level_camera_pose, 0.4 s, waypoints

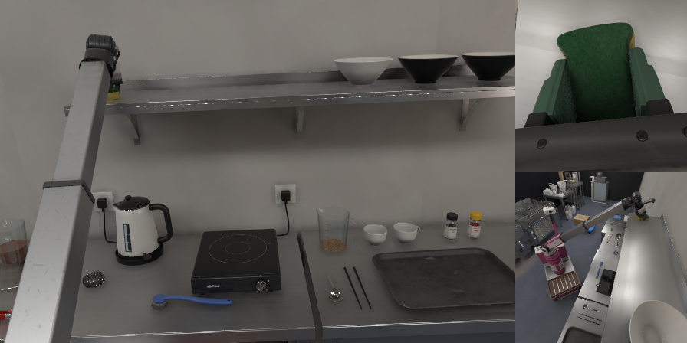R -506 169 1415, -21 77 61, 94 -1 33, 48. Camera 804, -1 32 95, 100 4 0
R373542604479577561594499533048

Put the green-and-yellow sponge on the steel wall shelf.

R373542604479577561594500533045
